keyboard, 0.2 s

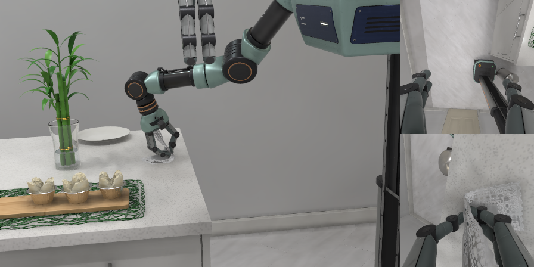R -120 485 1652, 32 94 15, -84 35 -42, 0, tips 0 -10 141, 12 5 143, -12 6 143. L -12 72 739, 0 100 0, -12 0 99, 126, tips 0 75 145, 12 -74 147, -12 -74 147. Camera 1415, -1 25 97, 100 4 0

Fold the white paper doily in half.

R> thumb 0 -3 2 index 0 2 2 middle 0 2 2
